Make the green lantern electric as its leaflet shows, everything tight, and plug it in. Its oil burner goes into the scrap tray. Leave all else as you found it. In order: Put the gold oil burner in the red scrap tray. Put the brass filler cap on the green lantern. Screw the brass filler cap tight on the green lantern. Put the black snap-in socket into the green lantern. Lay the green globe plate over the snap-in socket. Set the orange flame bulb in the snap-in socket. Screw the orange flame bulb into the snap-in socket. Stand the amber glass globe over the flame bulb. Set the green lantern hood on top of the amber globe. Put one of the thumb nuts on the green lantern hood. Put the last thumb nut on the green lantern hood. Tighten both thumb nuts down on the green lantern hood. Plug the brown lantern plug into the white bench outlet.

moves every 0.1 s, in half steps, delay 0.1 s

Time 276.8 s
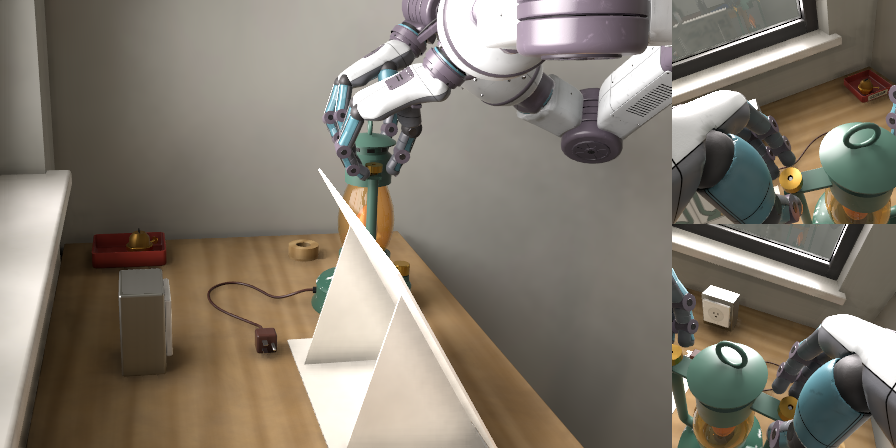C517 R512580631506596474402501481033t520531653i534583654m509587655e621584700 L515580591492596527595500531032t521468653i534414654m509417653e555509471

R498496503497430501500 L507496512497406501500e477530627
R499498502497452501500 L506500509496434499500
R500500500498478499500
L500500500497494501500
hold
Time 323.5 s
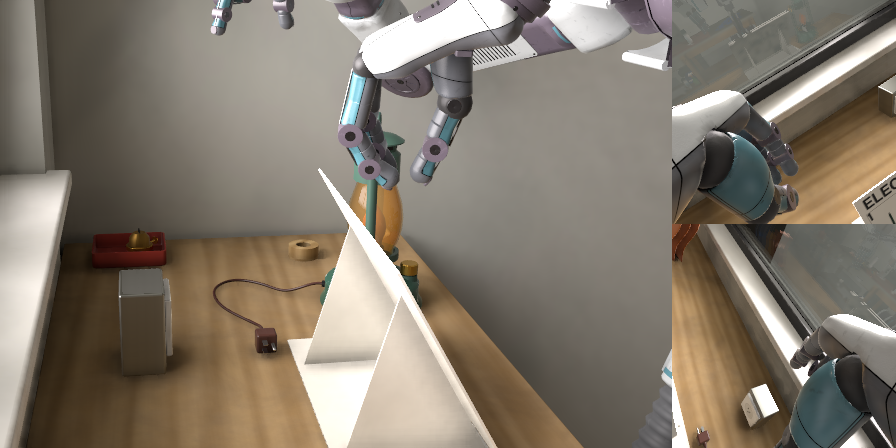C517 R470529586507600494443499418085t521486652i522629653m509554593e530551676 L517546456499599517600500505010t521457653i533427655m509427654e634494375

hold
hold
hold
hold
hold
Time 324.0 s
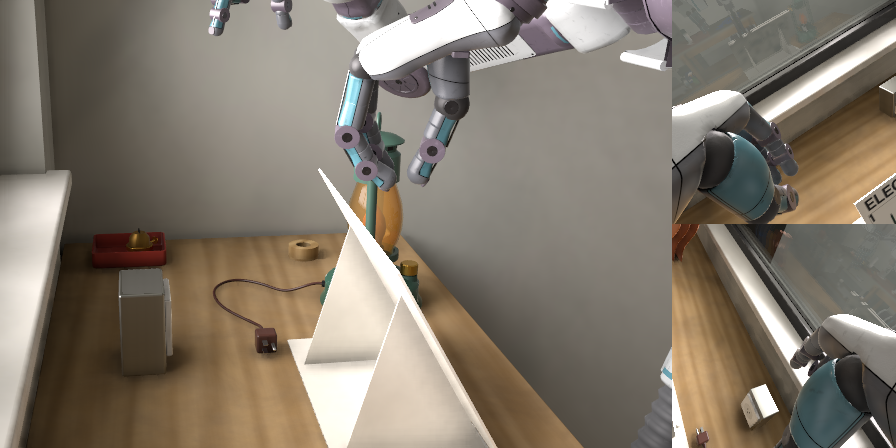C517 R469529586507600494443499418085t521486652i522629653m509554593e530551675 L517546456499599517600500505010t521457653i533427655m509427654e634494375

hold
hold
hold
hold
hold
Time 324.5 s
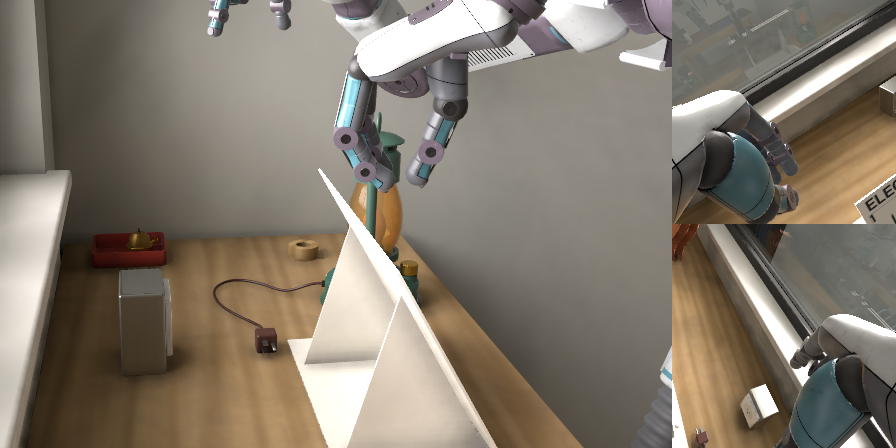C517 R469529585507600495443500418085t521486652i522629653m509554593e530551675 L517546456499599517600500505010t521457653i533427655m509427654e634494374

hold
hold
hold
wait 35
R501502498500498500500
R501504496502494501500
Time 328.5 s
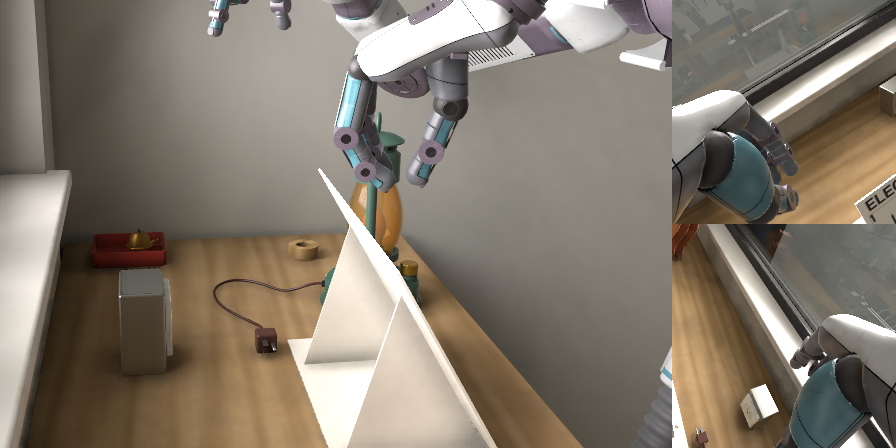C517 R469529585507600495443500418085t521486652i522629653m509554593e530551675 L517546456499599517600500505010t521457653i533427655m509427654e634494374

R498510492504490501500
R496516488506486499500e492496494
R497522483507480500500e490494493
R499526480507474500500e488492492
R499532477509468501500e485494487
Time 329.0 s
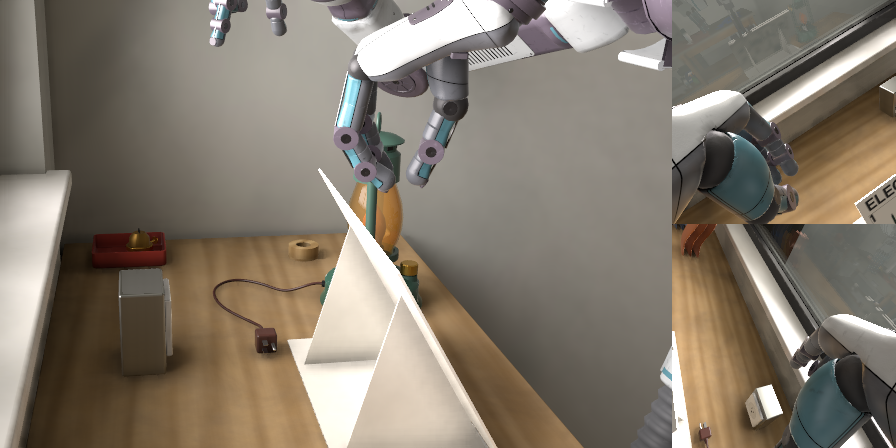C517 R469532583507600499451503413085t521486652i522629653m509554593e528551674 L517546456499599517600500505010t521457653i533427655m509427654e634494375

R496538473509464501500e481494485
R496542471509460501500e480492484
R497546469509456501500e478490483
R498546467509452501500e477488480
R499552466509448501500e474486478
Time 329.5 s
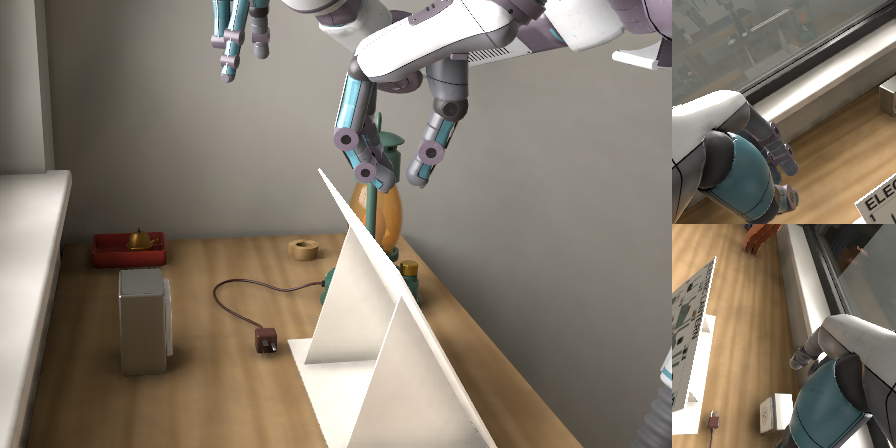C517 R468542577505599509482510402085t521486652i522629653m509554593e523549670 L517546456499599517600500505010t521457653i533427655m509427654e634494375

R498554467507444500500e474484478
R498558467504442501500e472482476
R498556467504440501500e472480476
R499560470503440499500e472478474
R499560470501438498500e472474474
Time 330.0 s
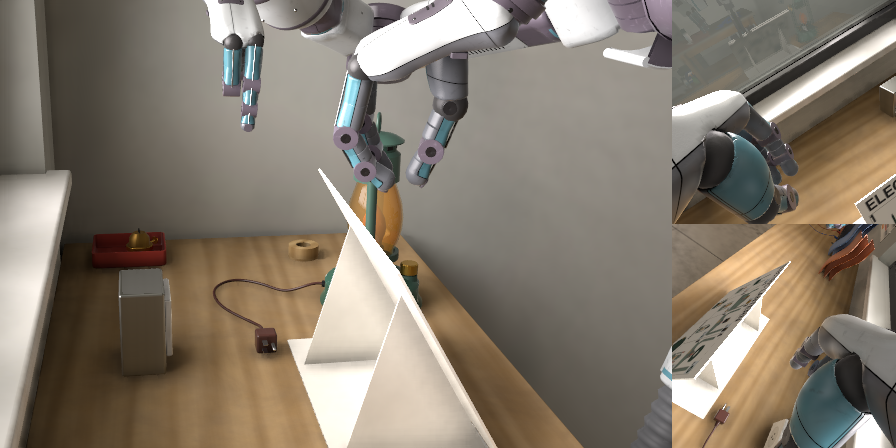C517 R467556569497599516531516406085t521486652i522629653m509554593e516545664 L517546456499599517600500505010t521457653i533427655m509427654e634494374

R498562474498440496500e474472475
R499564477496440495500e474472475
R498562482495442494500e474470475
R497558486495442494500e475468476
R498558492493444493500e477466477
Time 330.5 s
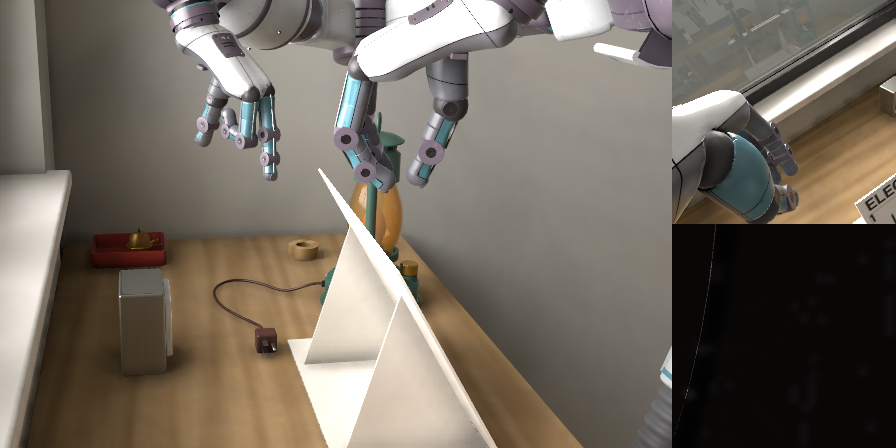C517 R467572562493599512575513435085t521486652i522629653m509554593e509538658 L517546456499599517600500505010t521457653i533427655m509427654e634494375

R498556496491448492500e479466478
R496554502490452490500e480466479
R495548507490454490500e482464480
R495544511488458492500e484464482
R495542514488462492500e485464483
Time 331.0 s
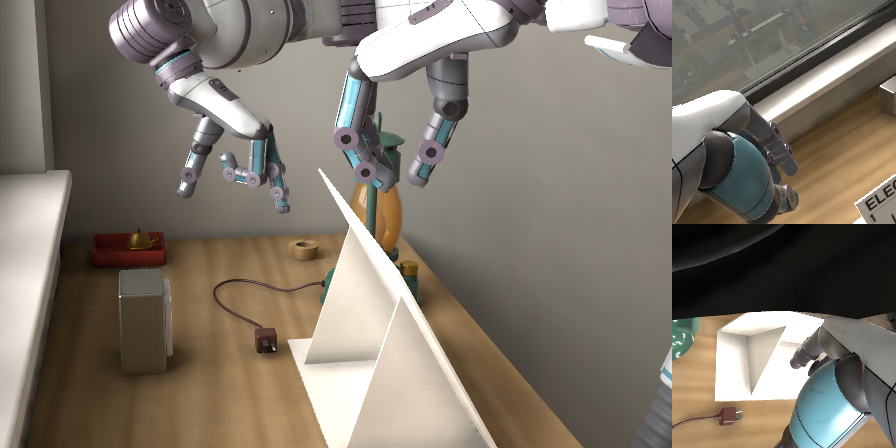C517 R466586561498600501597503475085t521486652i522629653m509554593e504529652 L517546456499599517600500505010t521457653i533427655m509427654e634494375

R495538518488464489500e486466485
R494532520488468489500e487468484
R493528522490472490500e489470488
R491522523490476493500e492468490
R493524524490478493500e494474491
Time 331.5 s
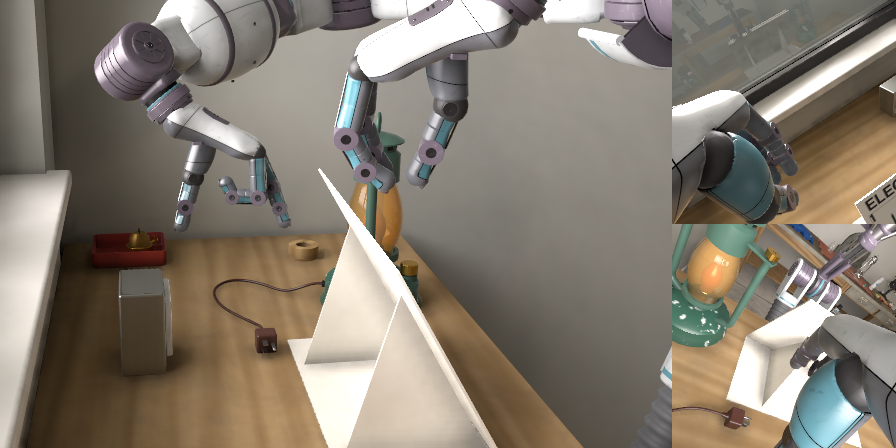C517 R465595565507599490600493505085t521486652i522629653m509554593e501521648 L517546456499599517600500505010t521457653i533427655m509427654e634494374

R493516522492482494500e496476492
R494512520493486495500e496478492
R495512518493488495500e496482495
R493506514495490497500e498484496
R497506512497492498500e498490496
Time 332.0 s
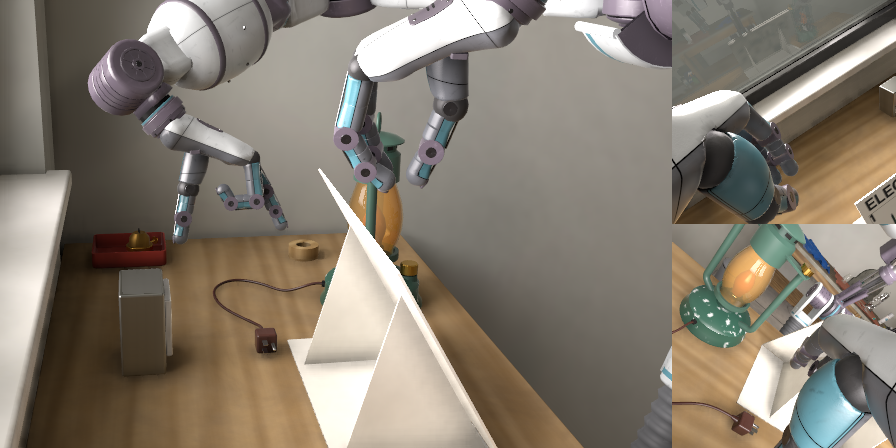C517 R464599571515598484597489521085t521486652i522629653m509554593e500515647 L517546456499599517600500505010t521457653i533427655m509427654e634494375

R497502508e499492497
R499502504498498499500e498496499
hold
hold
hold
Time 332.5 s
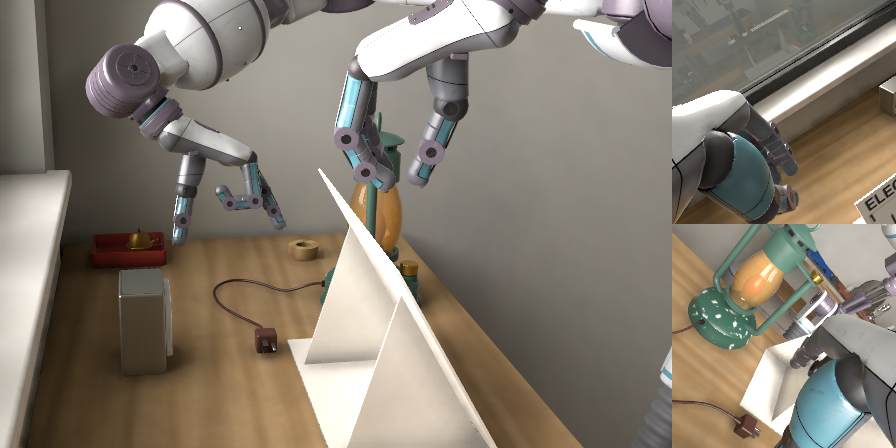C517 R463601572517597483596488525085t521486652i522629653m509554593e499514646 L517547456499599517600500505010t521457653i533427655m509427654e634494374

hold
hold
hold
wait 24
R506512499t500507501i500491502
R511526498t500511501i500488502
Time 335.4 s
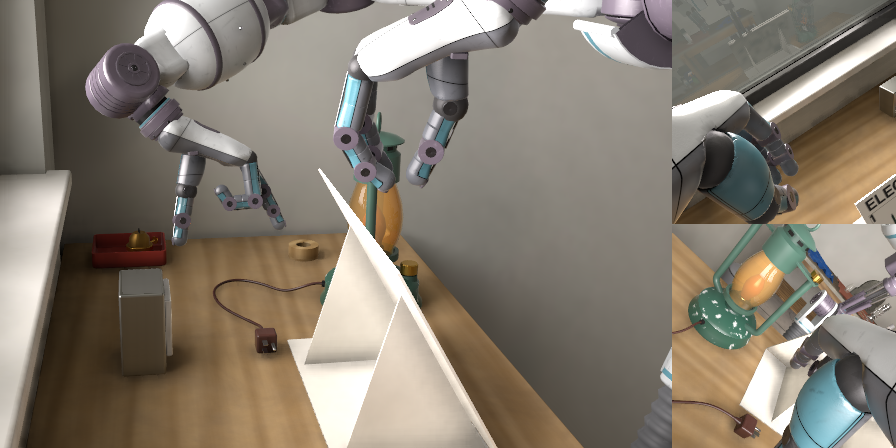C517 R463600572517597483596488525085t521487652i522629653m509554593e499514646 L517546456499599517600500505010t521457653i533427655m509427654e634494374

R519544494500498500500t500512501i500486501
R524552492t500511500i500489500
R530560491500498500500t500511500i500490500e499520494
R530564491t500511500i500490500e499520494
R526560491500498500500t500511500i500489500e498522492
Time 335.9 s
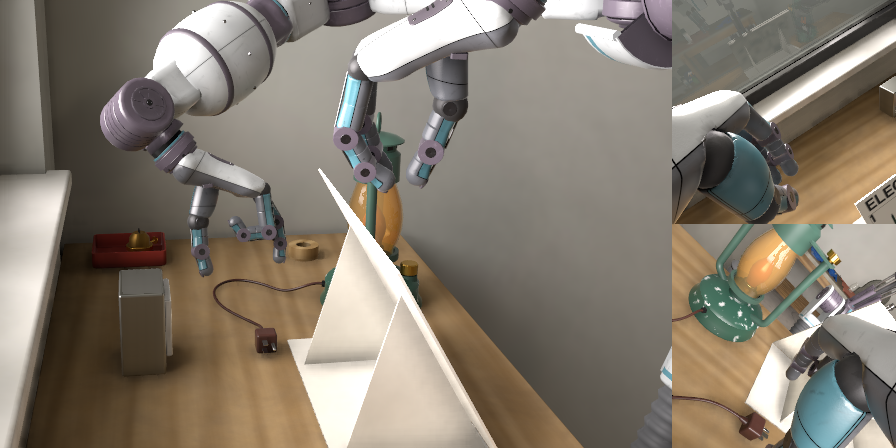C517 R469613571517597483596488526055t522505653i522609655m509554593e499518646 L517546456499599517600500505010t521457653i533427655m509427654e634494374

R523556494500498500500t500511500i500489500e499526494
R516540494t500509500i500495500e501518496
R515528496t500503500i500497500e501512498
R509514497t500503500
Ri500496500
